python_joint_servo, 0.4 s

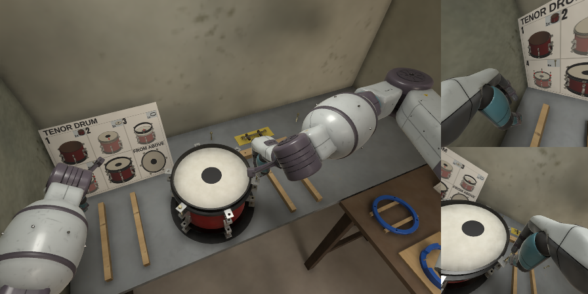R joints 105 54 -85 139 48 -111 111, 567 -198 248, 6 -4 -100, 82 -57 7, 0, tips 21 44 153, 24 71 155, 9 54 83. L joints 104 38 -89 75 49 -69 73, 940 272 143, 0 0 -100, -89 -45 0, 32, tips 22 -32 153, 30 -84 155, 6 -84 154. Torso joints 479. Base. Camera 323 218 877, 47 -47 -75, -71 -70 0
right.servo_j([1.829, 0.938, -1.479, 2.421, 0.833, -1.939, 1.941])
right.gripper.move(0.000)
right.move_thumb(0.021, 0.044, 0.153)
right.move_index(0.024, 0.071, 0.155)
right.move_middle(0.009, 0.054, 0.083)
left.servo_j([1.808, 0.657, -1.552, 1.301, 0.850, -1.210, 1.266])
left.gripper.move(0.032)
left.move_thumb(0.022, -0.032, 0.153)
left.move_index(0.030, -0.084, 0.155)
left.move_middle(0.006, -0.084, 0.154)
torso.move(0.479)
base.move(0.000, 0.000, 0.000)

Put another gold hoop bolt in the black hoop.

right.servo_j([1.858, 0.932, -1.523, 2.423, 0.838, -1.925, 1.966])
right.move_thumb(0.022, 0.048, 0.152)
right.move_index(0.024, 0.068, 0.154)
left.gripper.move(0.031)
left.move_index(0.030, -0.085, 0.155)
